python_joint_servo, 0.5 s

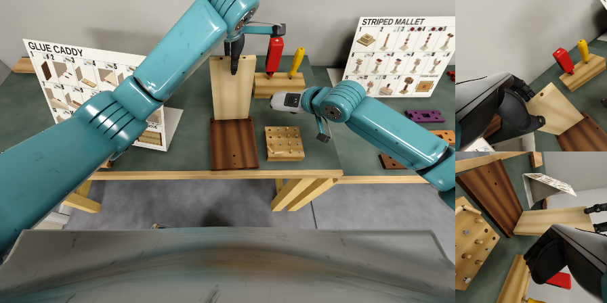R joints 38 43 -52 104 41 -43 -37, 533 -170 932, 60 -15 -79, 25 97 0, 0, tips 21 44 81, 18 48 125, 6 43 74. L joints 62 -3 -48 82 10 -99 52, 564 -14 1070, 4 -1 -100, -100 -8 -4, 46, tips 15 -16 124, 21 -77 125, 4 -77 125. Torso joints 380. Base. Head 0 62. Camera 109 0 1418, 47 0 -88, 0 -100 0
right.servo_j([0.670, 0.755, -0.899, 1.822, 0.713, -0.754, -0.652])
right.gripper.move(0.000)
right.move_thumb(0.021, 0.044, 0.081)
right.move_index(0.018, 0.048, 0.125)
right.move_middle(0.006, 0.043, 0.074)
left.servo_j([1.079, -0.060, -0.840, 1.438, 0.175, -1.728, 0.913])
left.gripper.move(0.046)
left.move_thumb(0.015, -0.016, 0.124)
left.move_index(0.021, -0.077, 0.125)
left.move_middle(0.004, -0.077, 0.125)
torso.move(0.380)
base.move(0.000, 0.000, 0.000)
head.move(-0.001, 1.081)

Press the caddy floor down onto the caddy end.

right.servo_j([0.674, 0.741, -0.933, 1.767, 0.730, -0.722, -0.666])
right.move_index(0.017, 0.047, 0.124)
left.servo_j([0.990, -0.134, -0.724, 1.387, 0.042, -1.697, 0.801])
left.gripper.move(0.047)
left.move_thumb(0.015, -0.016, 0.125)
left.move_index(0.021, -0.078, 0.126)
left.move_middle(0.004, -0.077, 0.126)
torso.move(0.431)
